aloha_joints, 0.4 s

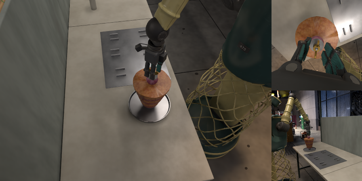R joints 154 -12 4 125 18 -29 56, 591 -135 306, 0 0 -100, -89 -45 0, 45. Torso joints 714. Base. Camera 939 329 966, -28 -50 -82, -87 49 0
[2.681, -0.206, 0.069, 2.178, 0.317, -0.506, 0.978, 0.40, 0.714, 0.000, 0.000, 0.000]

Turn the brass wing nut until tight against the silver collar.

[2.784, -0.211, 0.065, 2.176, 0.305, -0.610, 0.986, 0.40, 0.714, 0.000, 0.000, 0.000]
